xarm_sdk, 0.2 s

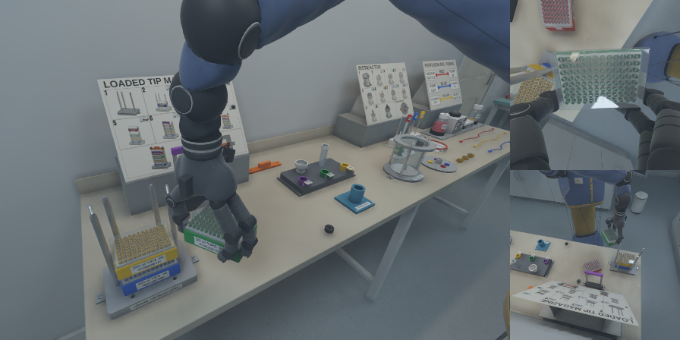R 678 103 191, 0 1 -100, -100 -3 0, 101, tips 0 -63 176, 15 75 177, -15 45 178. Base. Camera 433 357 542, 44 -74 -50, -85 -53 4
arm.set_servo_cartesian([677.6, 102.9, 191.1, -180.0, 0.4, -88.1])
arm.set_gripper_position(563)
arm.move_thumb(0.0, -63.0, 176.5)
arm.move_index(15.2, 75.5, 176.6)
arm.move_middle(-15.2, 45.2, 178.1)
base.move(0.0, 0.0, 0.0)

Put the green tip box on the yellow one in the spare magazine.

arm.set_servo_cartesian([689.0, 130.3, 191.2, -179.8, 0.5, -78.0])
arm.set_gripper_position(479)
arm.move_thumb(0.0, -42.1, 176.2)
arm.move_index(15.2, 41.5, 177.5)
arm.move_middle(-15.2, 44.8, 178.0)
base.move(0.1, 0.0, 0.0)
